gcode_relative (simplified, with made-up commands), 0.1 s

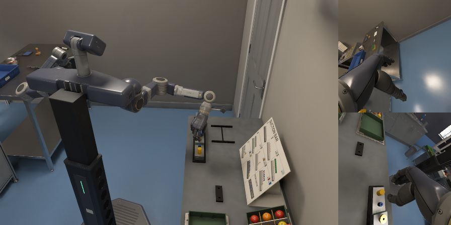R 274 -526 1019, 1 0 -100, -96 26 -1, 37, tips 15 20 124, 24 72 125, 6 72 126, -10 40 66, -22 39 60. L 426 450 1184, 0 0 -100, -82 -57 0, 96, tips 15 12 123, 21 -106 124, 4 -106 125, -13 -107 122, -28 -104 102. Base. Camera -927 -802 2023, 77 30 -56, 35 -94 -2

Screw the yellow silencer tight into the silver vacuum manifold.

T1 G91 G1 X0.5 Y-0.3 Z15.2 A0.0 B-0.1 C3.3 S36.7
